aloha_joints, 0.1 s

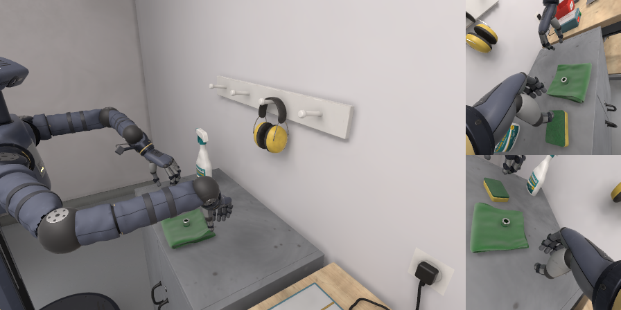R joints 73 68 -66 67 114 -70 -56, 580 -465 114, 5 5 -100, 66 74 7, 30, tips 15 24 125, 21 69 126, 4 70 126, -13 70 122, -28 71 109. L joints 92 3 -90 90 60 -55 46, 512 -197 143, 10 -11 -99, -63 76 -15, 46, tips 15 -16 124, 21 -77 125, 4 -77 125, -13 -78 121, -28 -80 109. Torso joints 709. Camera 278 -1098 645, 47 79 -39, 86 -51 0
[1.599, 0.054, -1.570, 1.567, 1.054, -0.959, 0.808, 0.48, 0.015, -0.016, 0.124, 0.021, -0.077, 0.125, 0.004, -0.077, 0.125, -0.013, -0.078, 0.121, -0.028, -0.080, 0.109, 1.275, 1.192, -1.152, 1.164, 1.993, -1.222, -0.979, 0.32, 0.015, 0.024, 0.125, 0.021, 0.069, 0.126, 0.004, 0.070, 0.126, -0.013, 0.070, 0.122, -0.028, 0.071, 0.109, 0.709]

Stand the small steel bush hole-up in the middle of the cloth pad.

[1.621, 0.163, -1.564, 1.727, 1.004, -1.054, 0.957, 0.48, 0.015, -0.016, 0.124, 0.021, -0.078, 0.125, 0.004, -0.078, 0.125, -0.013, -0.077, 0.121, -0.028, -0.080, 0.109, 1.278, 1.193, -1.152, 1.165, 1.991, -1.225, -0.976, 0.32, 0.016, 0.023, 0.124, 0.021, 0.070, 0.126, 0.004, 0.069, 0.126, -0.012, 0.070, 0.122, -0.028, 0.072, 0.109, 0.708]
